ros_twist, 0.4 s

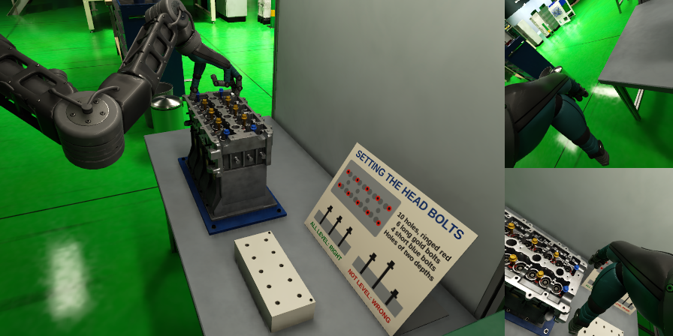R 404 -584 424, 1 1 -100, 64 -77 0, 96, tips 15 -12 123, 24 106 124, 7 106 126, -10 40 66. L 576 -4 163, 0 0 -100, -100 0 0, 96, tips 15 12 123, 21 -106 124, 4 -106 125, -13 -107 122. Camera -445 -968 782, 80 26 -54, 31 -95 0

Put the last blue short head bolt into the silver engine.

right_twist: {linear: {x: -0.032, y: 0.021, z: 0.057}, angular: {x: -0.01, y: 0.01, z: 0.00}}
right_gripper: {position: 0.096}
right_thumb: {thumb_x: 0.000, thumb_y: 0.000, thumb_z: 0.000}
right_index: {index_x: 0.000, index_y: 0.000, index_z: 0.000}
right_middle: {middle_x: 0.000, middle_y: 0.000, middle_z: 0.000}
right_ring: {ring_x: 0.000, ring_y: 0.000, ring_z: 0.000}
left_twist: {linear: {x: 0.000, y: 0.000, z: 0.000}, angular: {x: 0.00, y: 0.00, z: 0.00}}
left_gripper: {position: 0.096}
left_thumb: {thumb_x: 0.000, thumb_y: 0.000, thumb_z: 0.000}
left_index: {index_x: 0.000, index_y: 0.000, index_z: 0.000}
left_middle: {middle_x: 0.000, middle_y: 0.000, middle_z: 0.000}
left_ring: {ring_x: 0.000, ring_y: 0.000, ring_z: 0.000}
